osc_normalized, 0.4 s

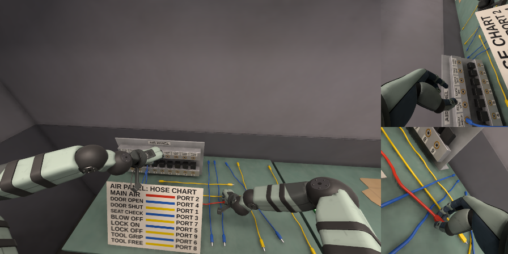R 502 -146 849, 0 0 -100, 99 14 0, 9, tips 12 28 105, 20 49 106, 5 50 105, -8 36 47. L 500 199 1152, 46 19 -87, -64 75 -18, 16, tips 12 -19 104, 13 -60 106, 5 -36 62, -9 -34 55. Base. Camera 143 10 1598, 81 9 -58, 11 -99 0

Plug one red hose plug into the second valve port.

[-0.006, -0.082, 0.211, -0.184, -0.017, -0.051, 1.00, 0.000, 0.000, 0.000, 0.000, 0.000, 0.000, 0.000, 0.000, 0.000, 0.000, 0.000, 0.000, 0.000, 0.000, 0.000, 0.000, 0.000, 0.000, 0.60, 0.000, 0.000, 0.000, 0.000, 0.000, 0.000, 0.000, 0.000, 0.000, 0.000, 0.000, 0.000, 0.000, 0.000, 0.000]
